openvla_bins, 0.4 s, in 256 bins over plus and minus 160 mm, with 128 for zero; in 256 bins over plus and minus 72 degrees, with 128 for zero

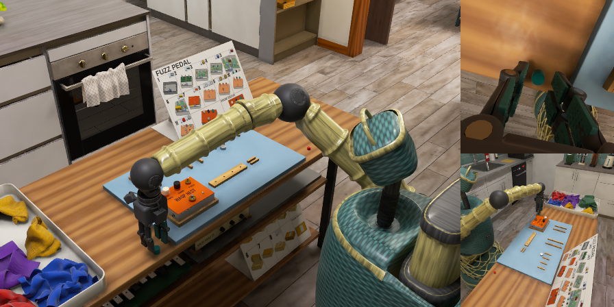R -217 245 1460, 0 83 56, 71 -40 58, 36. Base. Camera 1080, 0 -83 -57

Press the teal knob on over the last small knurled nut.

130 137 135 128 128 128 65 128 128 128
